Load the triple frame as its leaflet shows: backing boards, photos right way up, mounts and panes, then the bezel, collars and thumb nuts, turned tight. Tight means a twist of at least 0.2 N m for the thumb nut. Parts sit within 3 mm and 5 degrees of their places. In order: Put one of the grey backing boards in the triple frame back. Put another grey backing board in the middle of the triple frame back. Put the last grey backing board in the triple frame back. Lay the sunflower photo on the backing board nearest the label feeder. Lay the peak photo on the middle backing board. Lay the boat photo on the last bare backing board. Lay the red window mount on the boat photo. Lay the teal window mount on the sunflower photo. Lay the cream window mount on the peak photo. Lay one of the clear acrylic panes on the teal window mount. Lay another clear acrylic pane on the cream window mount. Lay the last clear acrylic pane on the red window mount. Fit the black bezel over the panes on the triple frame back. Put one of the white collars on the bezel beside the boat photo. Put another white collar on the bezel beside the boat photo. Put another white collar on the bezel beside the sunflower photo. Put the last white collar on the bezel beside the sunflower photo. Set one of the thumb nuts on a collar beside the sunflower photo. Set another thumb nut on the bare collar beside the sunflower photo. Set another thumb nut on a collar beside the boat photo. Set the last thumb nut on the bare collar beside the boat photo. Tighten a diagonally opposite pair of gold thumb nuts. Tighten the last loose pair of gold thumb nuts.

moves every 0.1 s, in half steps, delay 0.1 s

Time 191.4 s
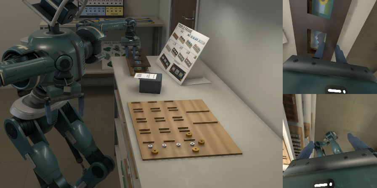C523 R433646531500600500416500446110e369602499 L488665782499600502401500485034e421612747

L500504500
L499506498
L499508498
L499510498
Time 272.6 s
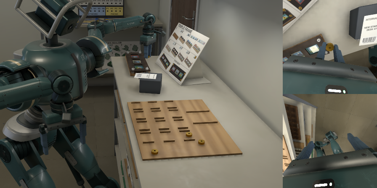C523 R442646483500600500416500446110e378601451 L513648730498600500453499412025e444603701

L490538562
L495550541
L499558528
L499556514
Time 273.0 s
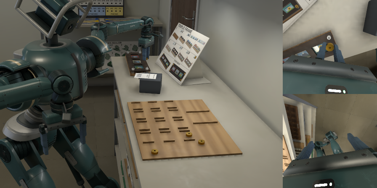C523 R442646483500600500416500446110e378601451 L511656742498600500453499412025e448606701

L498548505
L498528501
L499510498
hold
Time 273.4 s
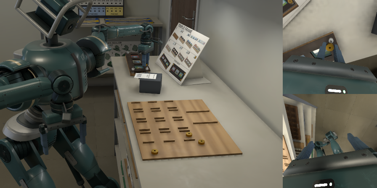C523 R442646483500600500416500446110e378601451 L511665744498600500453500412025e448609702

hold
L512502493
L521502489
L517504489
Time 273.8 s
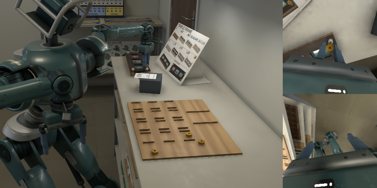C523 R442646483500600500416500446110e378601451 L513665743498600500453500412025e448609702

L506504494
L499506498
L498506501e501510502
L500508500
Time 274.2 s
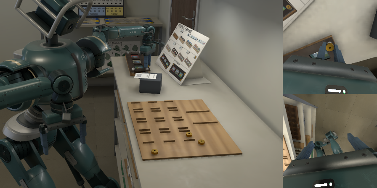C523 R442646483500600500416500446110e378601451 L514666742498600501453500412025e450609702

L500510500
L500506500
hold
hold
L500504500500500500515
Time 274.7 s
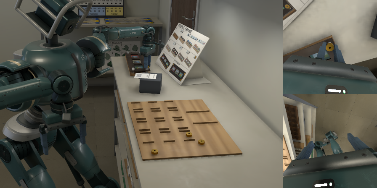C523 R442646483500600500416500446110e378601451 L514667742498600501453500412025e450610702

L500504500500500500509
hold
hold
L500482500
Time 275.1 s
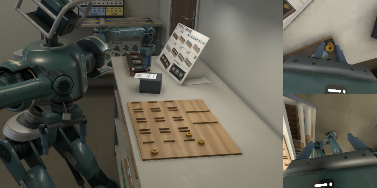C523 R442646483500600500416500446110e378601451 L514668742498600501453500412034e450610702

L497454499
L499430480
L506420452500500500505
L513434423e480482497
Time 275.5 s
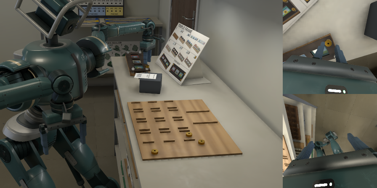C523 R442646483500600500416500446110e378601451 L514657739499600501453500412034e449607701

L518464402e481496499
L519488392500500500497
L517498387
L515500383
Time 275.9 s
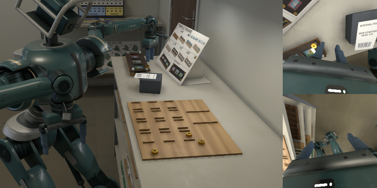C523 R442646483500600500416500446110e378601451 L517650719498600502453501412036e444604701

L516500381e507504501
L517502380e517506502
L518504381e524504503
L518502386e538500503
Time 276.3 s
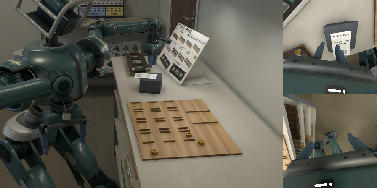C523 R442646483500600500416500446110e378601451 L520650694498600502453501412036e445604701

L520496389e545502503
L517494391e553502501
L511498390e558502498
L511500385e571508496
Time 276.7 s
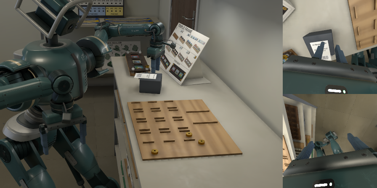C523 R442646483500600500416500446110e378601451 L523649671498600501453501412036e454604701

L514500386
L516496385
L515496383
L515496383
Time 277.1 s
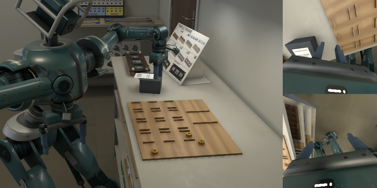C523 R442646483500600500416500446110e378601451 L525649647498600501453500412036e471606699

L512500382
L510502383
L508504384
L504502384
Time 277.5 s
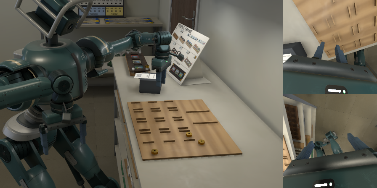C523 R442646483500600500416500446110e378601451 L527649622498600501453500412036e494612689

L497502384
L493500381e586520402
L492500384e572496405
L493498386e560474404
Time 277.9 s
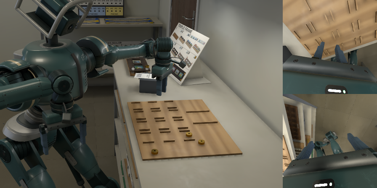C523 R442646483500600500416500446110e378601451 L527649597498600501453500412036e515618669

Re500496500 L492500388e548464407
L489502390e539468404
L487504391498498501500e531470402
L486502389e524474401
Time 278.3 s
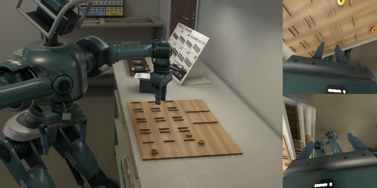C523 R442646483500600500416500446110e378601451 L524649574498600501453501412036e526612648

L484500386
L484498381
L489500381
L491508385
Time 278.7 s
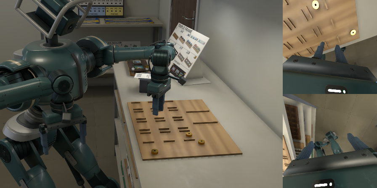C523 R442646483500600500416500446110e378601451 L521649550498600501454500411036e529608625

L490524388
L490550401
L495580423
L498590454
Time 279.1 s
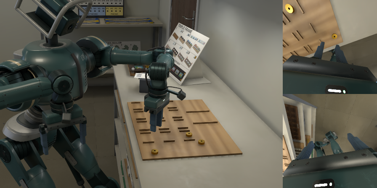C523 R442646483500600500416500446110e378601451 L518656528498600501454500411036e526609603

L499580480
L500554496
L501524502
L501506502
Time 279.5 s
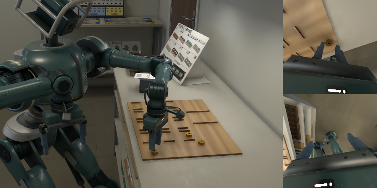C523 R442646483500600500416500446110e378601451 L518670523498600501454500411036e525617597

hold
hold
L501524502500496500503
L499544503500494500500
L499540503500494500496
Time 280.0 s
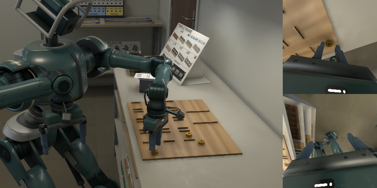C523 R442646483500600500416500446110e378601451 L518672524498600501455500411038e525618598

L501518502
hold
hold
L500500500500500500481
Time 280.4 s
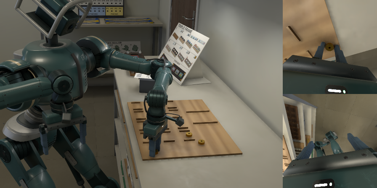C523 R442646483500600500416500446110e378601451 L518677524498600500457500410034e525620599

hold
hold
hold
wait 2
L500468500
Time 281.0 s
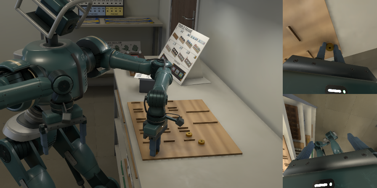C523 R442646483500600500416500446110e378601451 L518677524498600500457500410025e525620599

L501436502
L502408512
L504400529
L509402554
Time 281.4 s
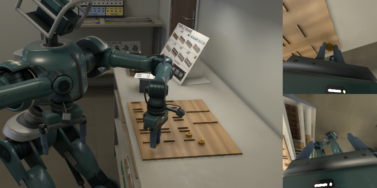C523 R442646483500600500416500446110e378601451 L518666525498600500457500410025e525615599

L509418577
L510444595
L508466604
L507488610
